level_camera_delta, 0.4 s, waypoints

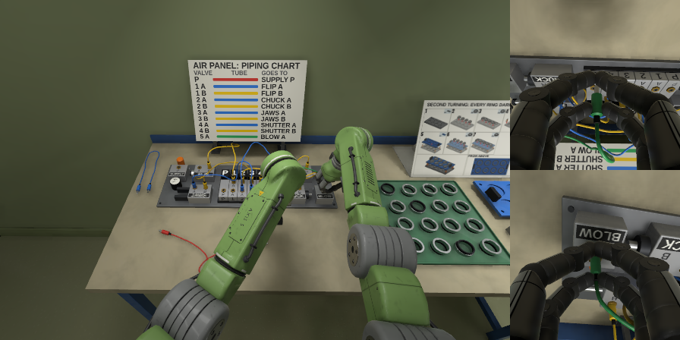R 253 668 571, -4 97 22, -98 0 -18, 0, tips 18 -5 145, 18 5 145, -18 9 146, -18 -7 146. L 55 602 462, -1 90 43, -100 -1 0, 0, tips 18 6 146, 18 -7 146, -18 -9 147, -18 15 147. Base. Head 0 46. Camera 749, 0 72 70, 100 0 0

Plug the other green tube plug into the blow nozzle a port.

R499498499498500500500t500523486i500467476m500463475r500538474 L500500501500500500501t500497499i500505498m500507498r500490496 B500500500
